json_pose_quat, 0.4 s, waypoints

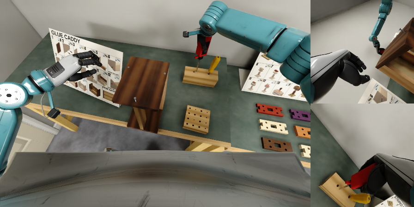R 639 -214 1031, -2 -16 -99, 99 -13 0, 31, tips -9 20 120, 19 61 124, 4 70 127. L 423 207 1125, 63 -42 -65, -32 62 -72, 21, tips 15 -29 124, 21 -64 126, 4 -65 125. Base. Head 0 62. Camera 95 0 1478, 47 0 -88, 0 -100 0
{"right": {"position": [0.639, -0.214, 1.031], "rotation": [0.052, 0.749, 0.658, -0.059], "gripper": 0.031, "thumb": [-0.009, 0.020, 0.120], "index": [0.019, 0.061, 0.124], "middle": [0.004, 0.070, 0.127]}, "left": {"position": [0.423, 0.207, 1.125], "rotation": [0.257, -0.286, 0.862, -0.330], "gripper": 0.021, "thumb": [0.015, -0.029, 0.124], "index": [0.021, -0.064, 0.126], "middle": [0.004, -0.065, 0.125]}, "base": [0.000, 0.000, 0.000], "head": [0.000, 1.084]}

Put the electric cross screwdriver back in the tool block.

{"right": {"position": [0.641, -0.218, 1.031], "rotation": [0.048, 0.751, 0.658, -0.025], "gripper": 0.016, "thumb": [0.017, 0.068, 0.102], "index": [0.020, 0.035, 0.112], "middle": [0.005, 0.048, 0.118]}, "left": {"position": [0.422, 0.207, 1.125], "thumb": [0.015, -0.028, 0.125]}}
